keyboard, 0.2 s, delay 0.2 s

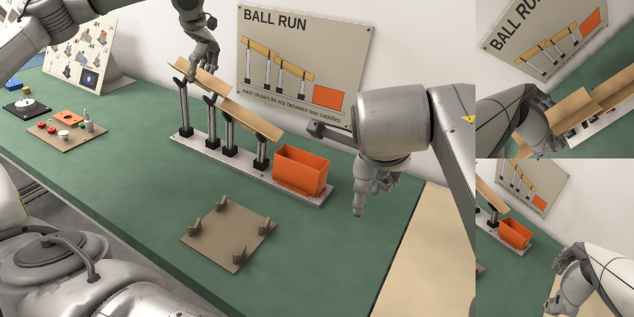R 227 395 441, 0 100 0, 59 0 81, 54, tips 13 16 134, 26 86 135, 7 86 135, -11 44 71. L -101 364 889, -28 95 -13, -52 -27 -81, 37, tips 14 -22 134, 25 -76 135, 7 -74 135, -11 -77 131. Base. Camera 1387, 1 58 81, 100 -1 0

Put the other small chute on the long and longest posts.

L> a2 f4 x15
